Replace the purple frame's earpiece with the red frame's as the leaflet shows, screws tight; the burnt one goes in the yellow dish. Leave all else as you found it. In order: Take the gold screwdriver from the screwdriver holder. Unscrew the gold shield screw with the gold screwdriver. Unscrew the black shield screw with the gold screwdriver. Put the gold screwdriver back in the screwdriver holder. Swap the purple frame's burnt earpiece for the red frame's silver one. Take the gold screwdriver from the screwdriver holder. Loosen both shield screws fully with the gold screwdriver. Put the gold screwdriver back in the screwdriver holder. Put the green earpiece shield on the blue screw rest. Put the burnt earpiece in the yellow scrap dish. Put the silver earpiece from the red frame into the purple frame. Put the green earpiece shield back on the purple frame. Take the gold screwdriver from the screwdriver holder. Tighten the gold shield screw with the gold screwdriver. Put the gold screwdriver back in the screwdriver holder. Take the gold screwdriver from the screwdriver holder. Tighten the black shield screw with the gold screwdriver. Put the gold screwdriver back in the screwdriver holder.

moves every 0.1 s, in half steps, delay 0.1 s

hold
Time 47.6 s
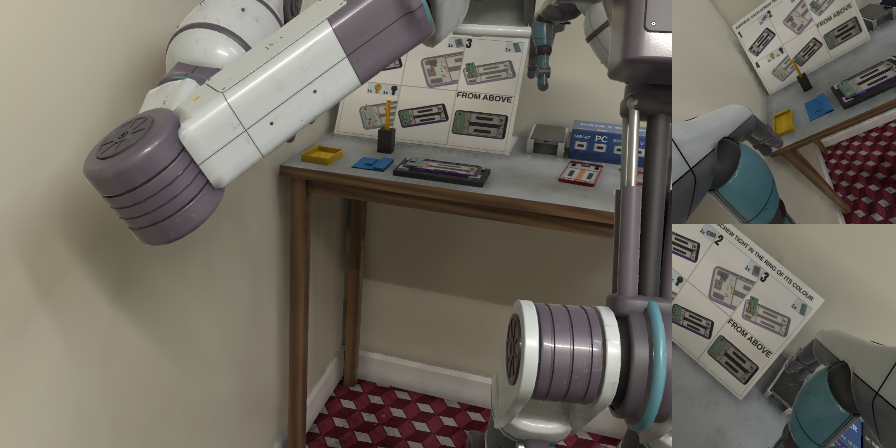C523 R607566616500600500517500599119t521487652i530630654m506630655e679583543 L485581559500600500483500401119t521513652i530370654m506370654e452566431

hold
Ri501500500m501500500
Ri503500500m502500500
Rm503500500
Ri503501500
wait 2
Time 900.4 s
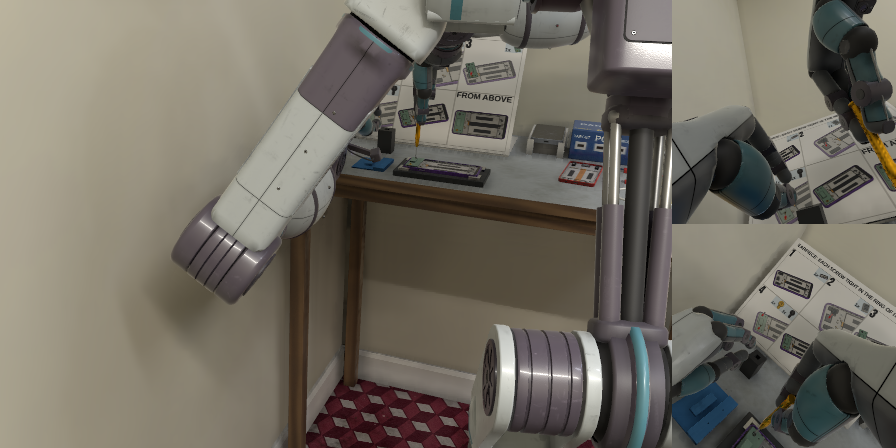C523 R546586609498600509508492599000t522545653i524568656m509555579e661520566 L524593630545536582504591458000t522455654i525429655m509445593e465603468

R500504500501532498500t505517494i504480492
R498504499498532499500
R498504499498534499500e455488508
R498504499500534497500e452468510
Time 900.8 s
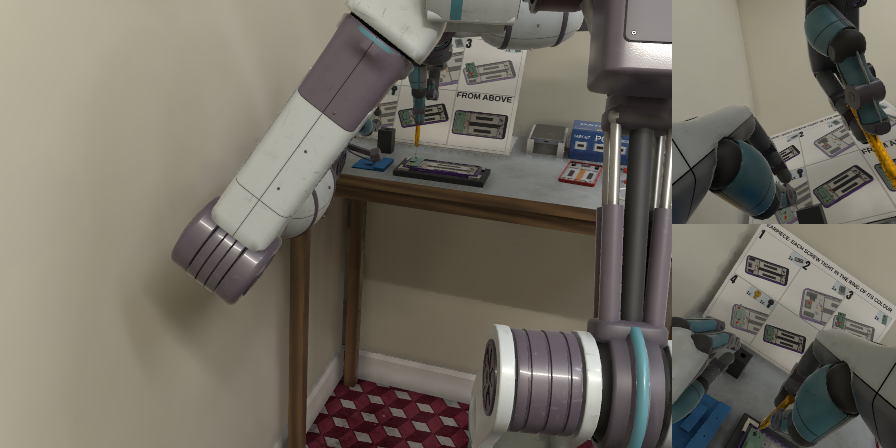C523 R546586608499600508531492595000t522545653i527567655m509555579e654523567 L524593630545536582504591458000t522455654i525429655m509445593e465603468

R498504499500534497500e453466508
R498504499501534498500
R500504500501534498500
R500504500498534499500
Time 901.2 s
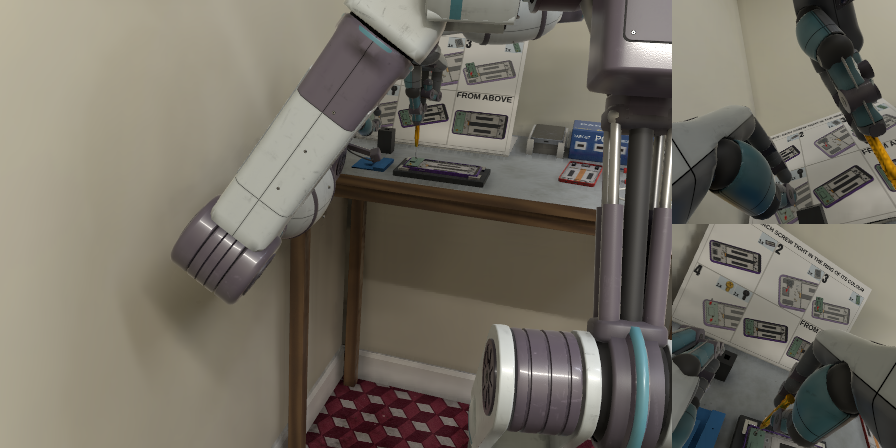C523 R546586608502600509557491582000t522545653i527567655m509555579e643518569 L524593630545536582504591458000t522455654i525429655m509445593e465603468

R498504499498532499500
R500504500500532497500
R498504499500534497500
R500504500500534500500e462500498
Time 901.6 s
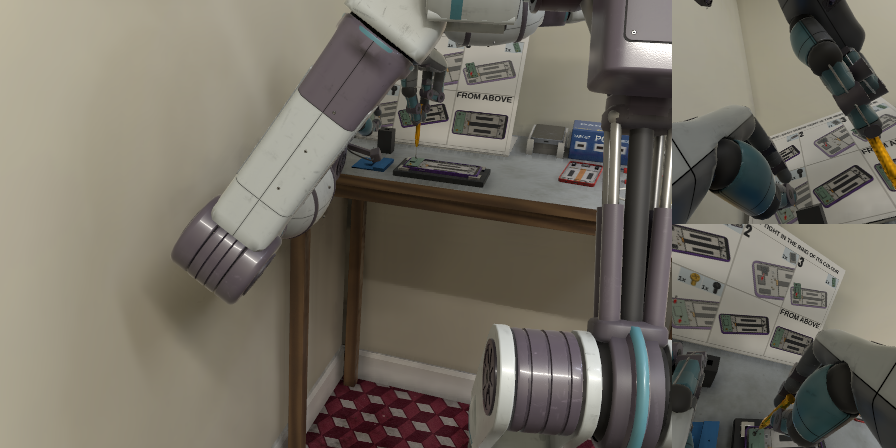C523 R546586608504600508572492568000t522545653i527567655m509555579e637521568 L524593630545536582504591458000t522455654i525429655m509445593e465603468

R498504499500534500500e462474503
R498504499500534497500e459458503
R498502499500532497500e457460502
R499502502498532499500e461462500
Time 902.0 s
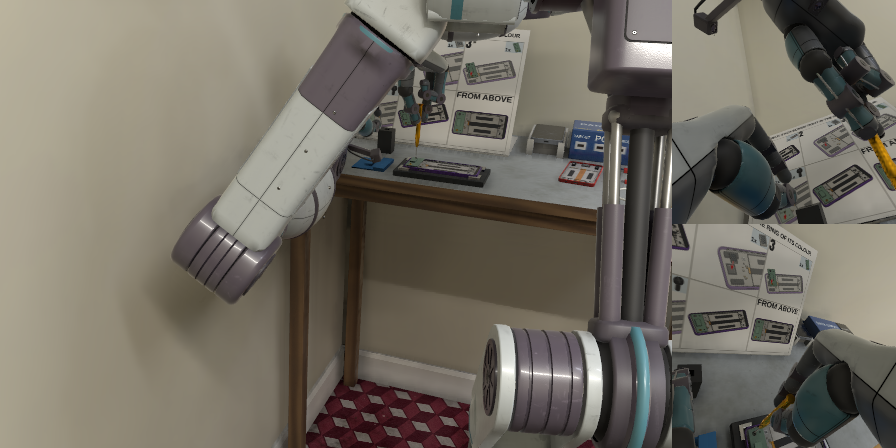C523 R546586608506600507587491548000t522545653i527567655m509555579e629517569 L524593630545536582504591458000t522455654i525429655m509445593e465603468

R499504502497534500500t505518495e462468498
R500502500500534500500e465472498
R498502499500532500500e465476498
R498504499498532499500e466480496
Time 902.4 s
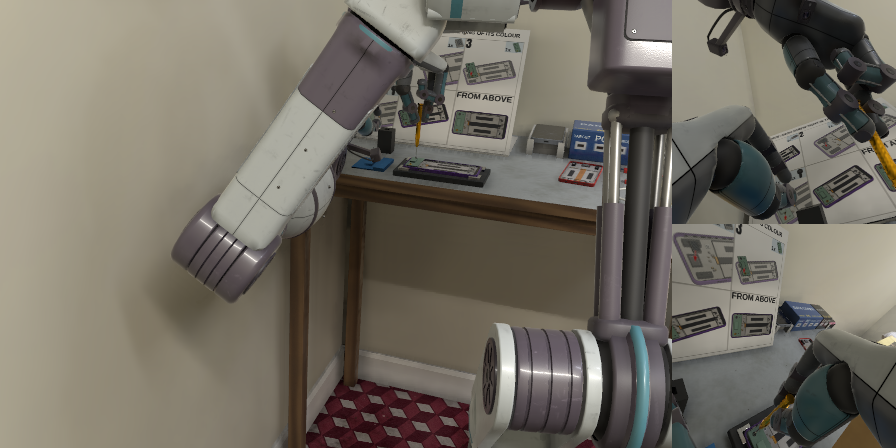C523 R546586608508600505596491525000t523545653i527567655m509555579e622510568 L524593630545536582504591458000t522455654i525429655m509445593e465603468

R497504500498534499500e467484494
R499502502498534499500e472486495
R499502502500532500500t506518494e473488496
R500502500500532500500e475490494
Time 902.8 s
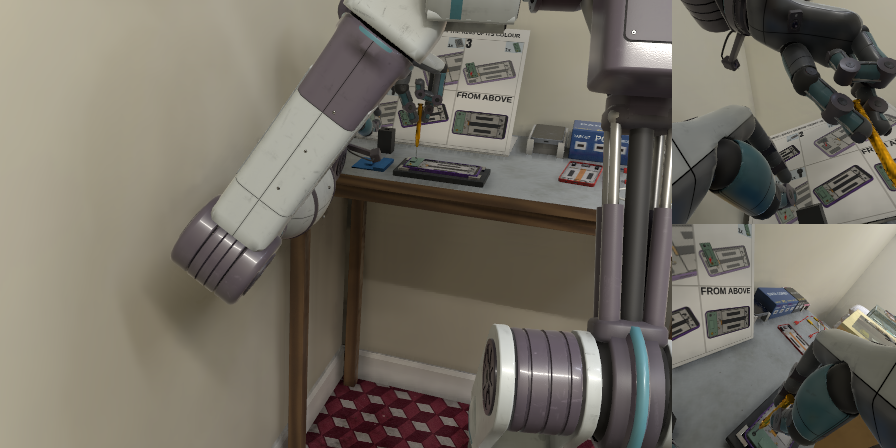C523 R546586607509600503600491501000t523545653i527567655m509555579e615506568 L524593630545536582504591458000t522455654i525429655m509445593e465603468

R498502499498532499500e475492494
R498504499497532500500e476496496
R499504502499530502500e483498496
R499498502500526500500
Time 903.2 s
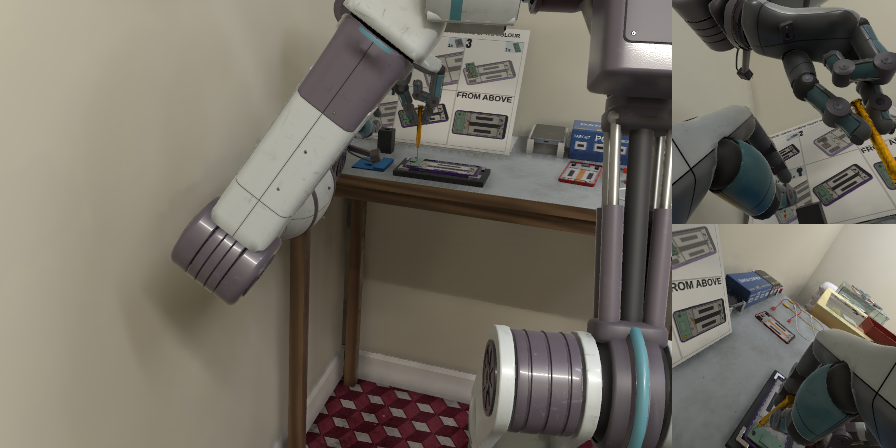C523 R546586607509600500597491477000t524544653i527567655m509555579e610504567 L524593630545536582504591458000t522455654i525429655m509445593e465603468

R500502500498522499500e488500496
R500500500500516500500
hold
hold
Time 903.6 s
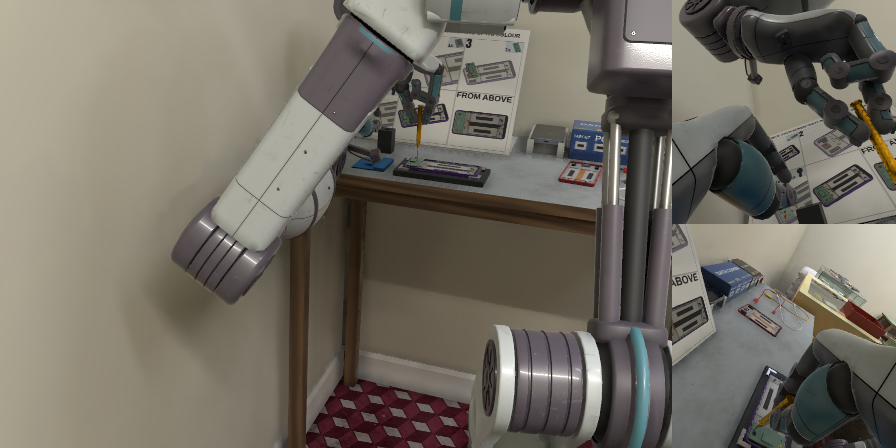C523 R546586607509600499593491463000t524544653i527567655m509555579e607504566 L524593630545536582504591458000t522455654i525429655m509445593e465603468

hold
R500500500
hold
R500496500
R500494500
R500492500
